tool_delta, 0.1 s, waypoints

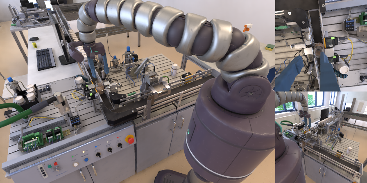R -252 553 811, -1 100 2, -88 0 -48, 58. Camera 1604, 0 64 76, 100 1 0

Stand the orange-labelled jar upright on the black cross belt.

R498515523499498503500
